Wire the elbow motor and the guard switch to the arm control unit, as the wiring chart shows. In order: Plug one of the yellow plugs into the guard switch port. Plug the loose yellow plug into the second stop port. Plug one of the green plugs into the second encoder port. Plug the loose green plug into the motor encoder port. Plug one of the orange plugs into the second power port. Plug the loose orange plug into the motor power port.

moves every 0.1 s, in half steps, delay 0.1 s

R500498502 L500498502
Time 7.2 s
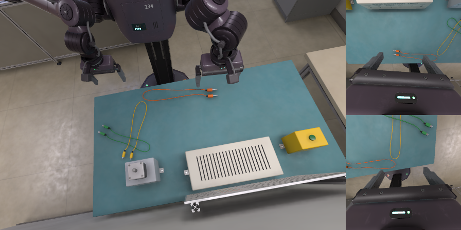C567 R417650352500600500400500495110e358574399 L522632332500600500400500495110e536567407

R500496502 L500496502
R500488502e502488496 L500488504e497490494
R500474504e502474496 L500474504e498476496
R500464504e502464496 L500462504e497464494
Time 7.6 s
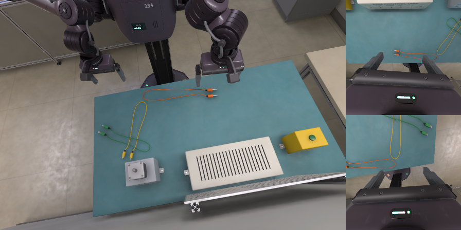C567 R417649352500600500400500495110e358573399 L522631332500600500400500495110e535566407

R500454504e504460496 L500454504e493460493
R500446502e506456499 L500446502e487458494
R500452502e506458499 L500452502e491460493
R500458502e502460496 L500458502e495462493
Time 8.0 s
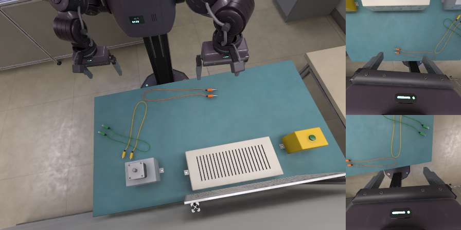C567 R417639352500600500400500495110e358564400 L522621332500600500400500495110e534556407

R500460502e502460496 L500462502e497462494
R500460502e502460496 L500460504e497462494
R500458502e504460496 L500458504e497462494
R500458504e504460496 L500458504e495462493
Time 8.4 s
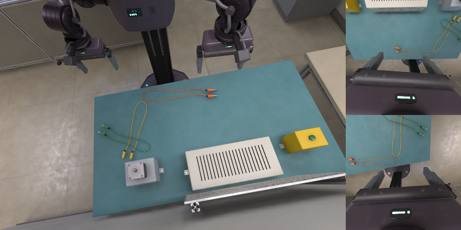C567 R417629352500600500400500495110e358555400 L522611332500600500400500495110e534547407

R500462504e502462496 L500462504e497464494
R500462502e502462496 L500462502e497464494
R500460502e504460496 L500460502e495462493
R500458502e504460496 L500460502e495462493
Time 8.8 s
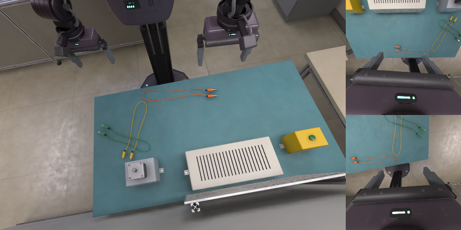C567 R417620352500600500400500495110e358546400 L522602332500600500400500495110e534539407

R500460504e503462494 L500460504e497464494
R500462504e503462494 L500460504e497464494
R500464502e503462494 L500464504e499464494
R500470502e503464492 L500470504e503466492
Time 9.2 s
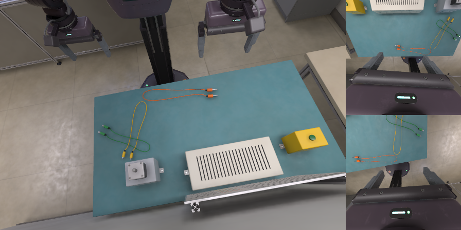C567 R417612352500600500400500495110e358537400 L522594332500600500400500495110e534530407

R500482502e501474494 L500482502e503476492
L500494502
hold
hold
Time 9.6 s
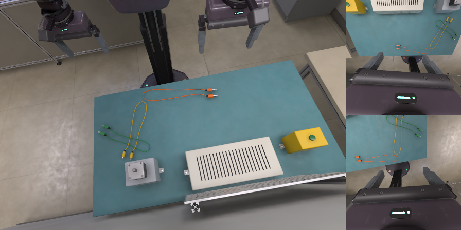C567 R417608352500600500400500495110e358531399 L522590332500600500400500495110e536524407

R500496504
hold
B501498501
B504490504
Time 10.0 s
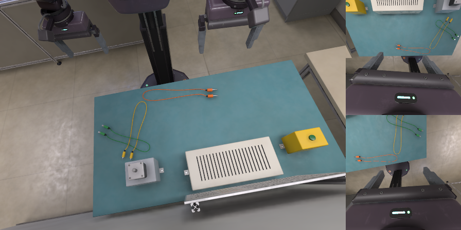C567 R417608352500600500400500495110e358532399 L522590332500600500400500495110e536524407

B510478508
L490498499 B515465513
B519456517
B522451519
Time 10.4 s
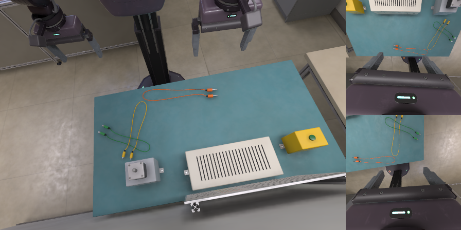C567 R411608346499600500400499491110e351532393 L516590329499600500400499491110e528524404

B523450519
B520454518
B516463515
B511475510
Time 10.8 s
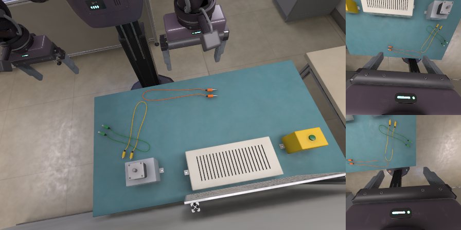C567 R394608332500600501401501486110e334532376 L500590321500600500401500486110e510524398

B506488505
hold
hold
hold
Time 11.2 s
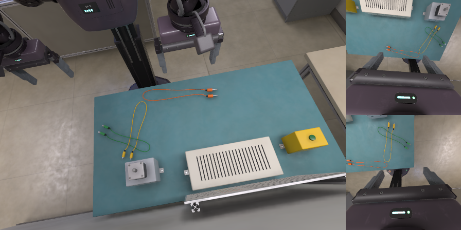C567 R392608329500600500401500484110e329531370 L498590320500600500401500484110e505524397

hold
hold
hold
hold
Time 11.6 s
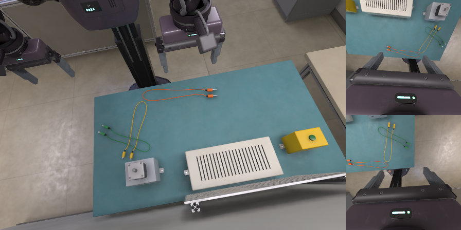C567 R392608329500600500401500485110e329532370 L499590320500600500401500485110e505524396

hold
hold
R495526497492498498460 L486524497496502499460e508508493
R482560488486494497460 L466554486494504499460e521518488
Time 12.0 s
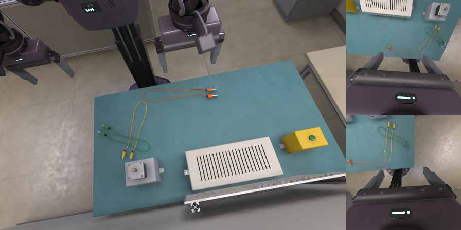C567 R392608329500600500401500485110e328532370 L498590320500600500401500485110e505524396

R472588479480492496460 L447582478490506498460e531530478
R467606472475490494500 L437598472486508499500e531538470
R467614472471488494500e447574480 L433606471485510501460e527550459
R469614475469488493460e438606476 L433606471485510501460e524564446
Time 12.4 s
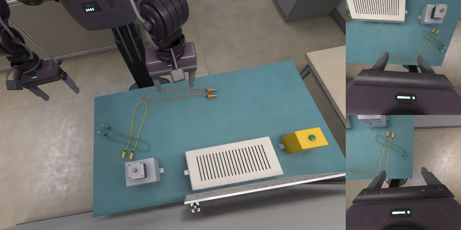C567 R386630324504599483403500477091e320540368 L487610314501600492401500490073e511530393

R471614475471488492460e434626485 L433604471486510499460e520574437
R469614475471490492460e436624504 L435606471484510499468e508574436
R469612475471490492500e441614528 L435606471484510500500e497574440
R468612477472488490500e447594544 L434606473485510501500
